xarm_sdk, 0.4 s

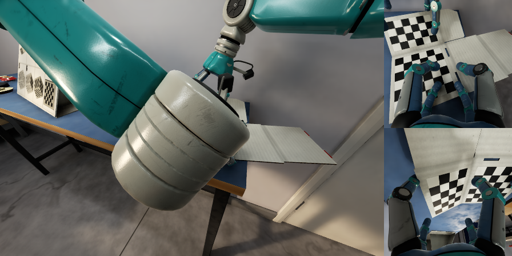R 550 -17 881, -4 34 -94, -68 68 27, 118, tips 0 -68 122, 63 0 123, 0 63 123, -63 0 123. L 391 -48 848, 73 -30 -61, 14 -81 56, 44, tips 0 30 123, 29 0 123, 0 -27 122, -27 0 123. Base. Head 3 36. Camera 163 5 1038, 81 4 -58, 5 -100 0
right.set_servo_cartesian([549.7, -17.2, 881.4, 163.8, 11.7, -138.6])
right.set_gripper_position(794)
right.move_thumb(0.0, -68.3, 122.1)
right.move_index(62.8, 0.0, 123.2)
right.move_middle(0.0, 62.9, 123.2)
right.move_ring(-62.8, 0.0, 123.2)
left.set_servo_cartesian([390.7, -47.7, 848.2, 137.2, -33.8, 36.9])
left.set_gripper_position(296)
left.move_thumb(0.0, 29.9, 123.1)
left.move_index(29.2, 0.0, 122.8)
left.move_middle(0.0, -27.4, 122.3)
left.move_ring(-27.4, 0.0, 122.7)
base.move(0.0, 0.0, 0.0)
head.move(2.9, 35.5)

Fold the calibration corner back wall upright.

right.set_servo_cartesian([510.5, -18.2, 916.5, 169.1, 9.5, -141.0])
right.set_gripper_position(725)
right.move_thumb(0.0, -57.6, 124.1)
right.move_index(62.6, 0.0, 122.8)
right.move_middle(0.0, 62.6, 122.8)
right.move_ring(-62.6, 0.0, 122.8)
left.set_servo_cartesian([392.3, -45.2, 834.5, 138.0, -33.9, 36.8])
left.set_gripper_position(548)
left.move_thumb(0.0, 30.1, 123.2)
left.move_index(29.6, 0.0, 122.9)
left.move_middle(0.0, -64.8, 123.4)
left.move_ring(-62.6, 0.0, 123.9)
base.move(-0.1, 0.0, 0.0)
